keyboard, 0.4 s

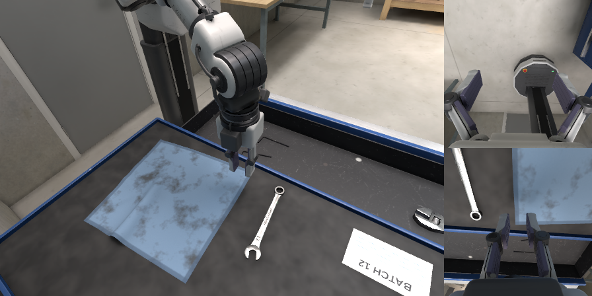R 8 411 355, 0 100 0, -88 0 48, 24. L 475 309 951, 0 100 0, -59 0 -81, 96. Camera 595, -6 71 71, 100 8 0

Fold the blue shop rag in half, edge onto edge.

R> f41 s2 k1 e1
